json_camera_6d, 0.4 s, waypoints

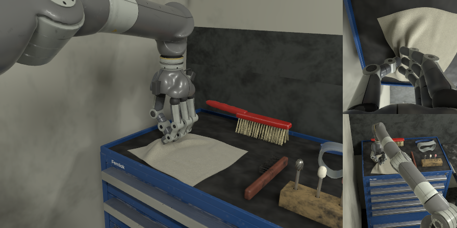R -2 49 832, -1 94 35, 77 23 -59, 0, tips 0 -8 173, 30 8 176, 0 13 178, -30 6 176. Camera 1321, 1 -95 -32
{"arm": {"position": [-0.002, 0.049, 0.832], "rotation": [0.636, -0.266, 0.724, 0.771, 0.234, -0.592], "gripper": 0.000, "thumb": [0.000, -0.008, 0.173], "index": [0.030, 0.008, 0.176], "middle": [0.000, 0.013, 0.178], "ring": [-0.030, 0.006, 0.176]}}

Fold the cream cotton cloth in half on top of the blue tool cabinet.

{"arm": {"position": [0.016, 0.041, 0.812], "rotation": [0.681, -0.230, 0.696, 0.706, 0.458, -0.540], "gripper": 0.000, "thumb": [0.000, -0.005, 0.172], "index": [0.030, 0.008, 0.176], "middle": [0.000, 0.009, 0.176], "ring": [-0.030, 0.006, 0.177]}}
